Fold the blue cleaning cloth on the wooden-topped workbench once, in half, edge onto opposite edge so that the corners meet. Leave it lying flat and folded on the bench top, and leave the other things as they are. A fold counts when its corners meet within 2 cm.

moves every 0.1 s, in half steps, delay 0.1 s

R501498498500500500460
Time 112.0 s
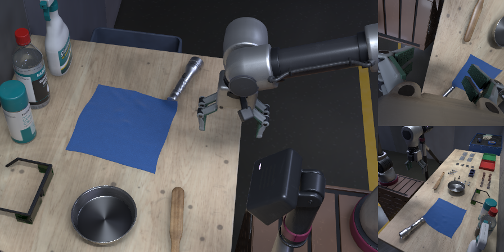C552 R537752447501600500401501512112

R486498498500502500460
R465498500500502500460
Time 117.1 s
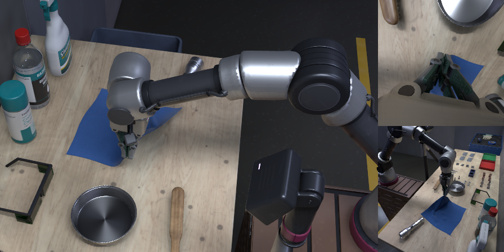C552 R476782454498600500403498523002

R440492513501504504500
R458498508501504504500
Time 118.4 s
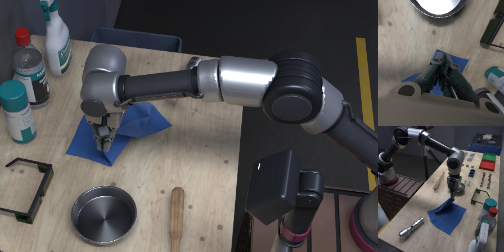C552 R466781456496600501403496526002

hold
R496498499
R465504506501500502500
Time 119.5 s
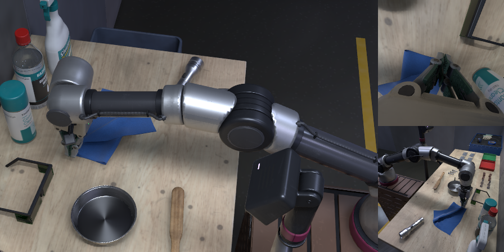C552 R445797460492600501404492528002

hold
hold
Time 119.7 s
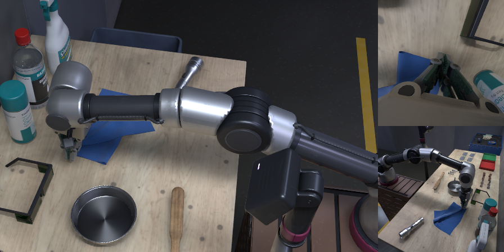C552 R444799461492600501404491527002

hold
R501496496500500500532
hold
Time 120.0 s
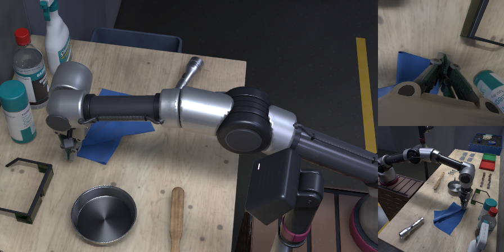C552 R444799461492600501404491527002

hold
hold
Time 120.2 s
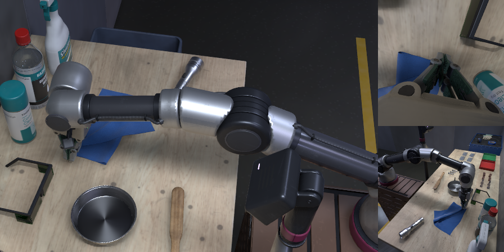C552 R444799460492600501404492527006

hold
hold
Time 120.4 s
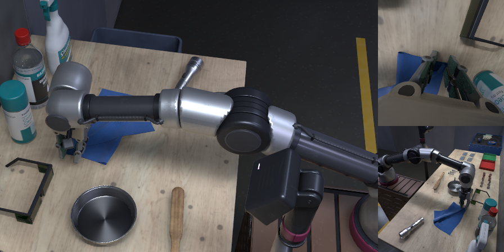C552 R444799460492600501404492527034

R508482502502502501500
R519456508500506500500
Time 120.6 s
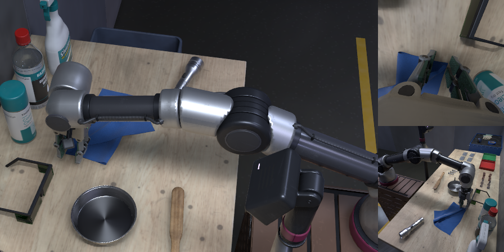C552 R444799460492600501404492527034

R540440520499516498500
R562442537499532498500
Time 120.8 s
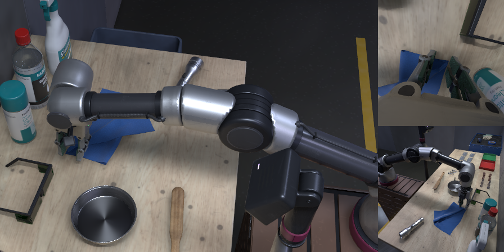C552 R446794462492600502405491530034

R579458551497542497500
R587472557497546497500
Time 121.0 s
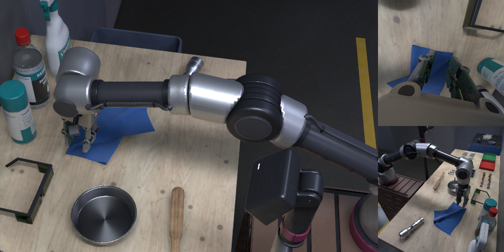C552 R453789467493600502410493543034

R589486558497546495500
R591492559497546495500
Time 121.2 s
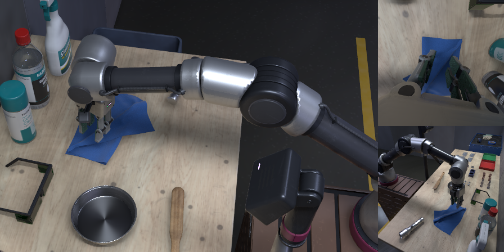C552 R462787473494600502418494557034

R590496561497546495500
R590498561497546495500
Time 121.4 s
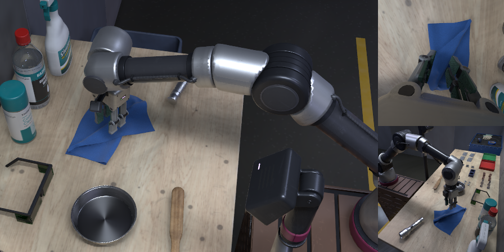C552 R469787478496600502426496567034

R582502554497542495500
R568502543497536495500
